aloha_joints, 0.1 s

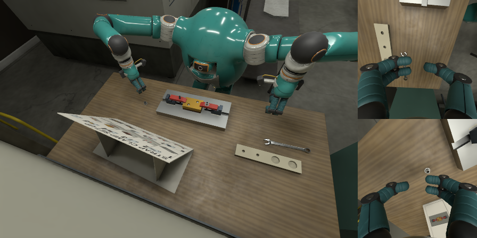R joints 119 79 -70 116 109 -96 -6, 444 -208 91, -1 0 -100, 32 95 0, 30, tips 0 -24 130, 12 23 131, -12 23 131. L joints 109 116 -52 124 -58 105 -126, 338 369 161, 1 0 -100, -98 -20 0, 22, tips 0 20 130, 12 -18 130, -12 -19 130. Torso joints 378. Base. Camera 793 299 660, -42 -34 -84, -51 86 -9
[1.897, 2.020, -0.902, 2.158, -1.013, 1.826, -2.207, 0.17, 0.000, 0.020, 0.130, 0.012, -0.018, 0.130, -0.012, -0.019, 0.130, 2.081, 1.379, -1.220, 2.021, 1.906, -1.679, -0.100, 0.24, 0.000, -0.024, 0.130, 0.012, 0.023, 0.131, -0.012, 0.023, 0.131, 0.378, 0.000, 0.000, 0.000]

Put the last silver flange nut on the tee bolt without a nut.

[1.896, 2.018, -0.901, 2.161, -1.014, 1.827, -2.202, 0.17, 0.000, 0.020, 0.129, 0.012, -0.018, 0.130, -0.012, -0.019, 0.130, 2.058, 1.314, -1.245, 2.002, 1.852, -1.634, -0.339, 0.24, 0.000, -0.024, 0.130, 0.012, 0.023, 0.131, -0.012, 0.023, 0.131, 0.378, 0.000, 0.000, 0.000]
